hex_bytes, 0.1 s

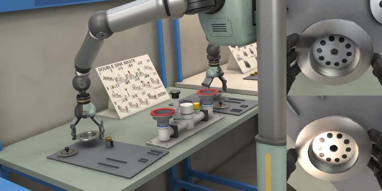R 355 587 2219, 0 100 0, -93 0 -38, 103, tips 0 -63 145, 23 54 147, 0 58 147, -23 55 147. L -292 587 1667, 0 100 0, -100 0 -4, 103, tips 0 62 145, 23 -55 147, 0 -59 146, -23 -54 147. Base. Camera 641, -2 25 97, 100 9 0

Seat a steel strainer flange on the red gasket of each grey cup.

8008037F68008008004C78008008008008008008008008008008008007FF7FC7F38008008004D0800800800800800800800800800800800800800800800
